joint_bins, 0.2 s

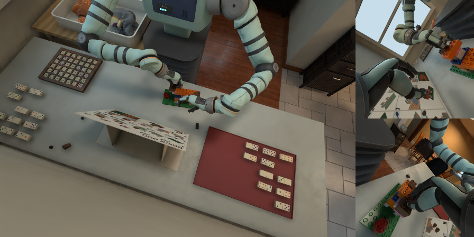R joints 58 28 -66 114 84 -66 6, 304 85 870, -2 11 -99, -16 98 11, 7, tips 13 30 104, 18 49 105, 4 50 105. L joints 26 52 -20 105 132 -78 -52, 426 169 912, 13 -43 -89, 13 90 -42, 42, tips 12 -12 104, 17 -66 105, 3 -66 105. Torso joints 249. Base. Camera 777 199 1597, -39 -6 -92, -30 95 6

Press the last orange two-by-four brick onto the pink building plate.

126 128 128 128 126 129 126 29 128 128 128 128 128 128 128 128 128 128 128 128 128 128 128 128 134 128 128 128 128 128 128 128 128 128 128 128 128 128
